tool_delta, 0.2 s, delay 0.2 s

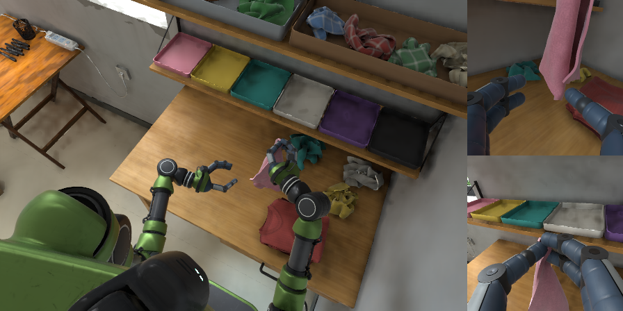R 162 807 510, 4 21 98, 100 0 -4, 0, tips 0 -6 145, 12 4 146, -12 5 147. L 1 1020 512, 92 20 35, 35 0 -93, 45, tips 0 32 145, 12 -30 147, -12 -31 147. Base. Camera 2017, 1 86 50, 100 -1 0

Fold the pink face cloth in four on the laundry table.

R500499500500500501501t500519490i500485492m500485493 L500509546476495505501t500500500i500500500m500500500 B500500500
